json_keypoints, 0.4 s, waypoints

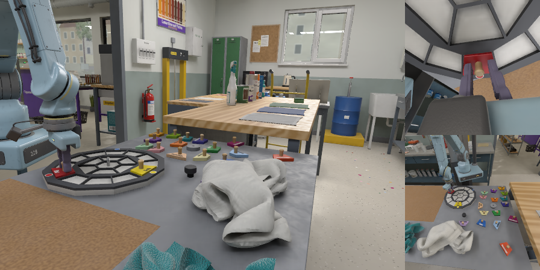R 377 -218 40, 0 1 -100, 70 -72 -1, 25. Base. Camera 734 -825 268, -2 97 -23, 100 3 3
{"arm": {"points": [376.9, -218.9, 160.4, 361.0, -201.6, 40.6, 392.3, -233.8, 40.2]}, "base": [0.0, 0.0, 0.000]}

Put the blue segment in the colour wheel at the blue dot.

{"arm": {"points": [387.3, -217.3, 185.1, 371.6, -199.5, 65.4, 402.1, -232.5, 64.9]}}
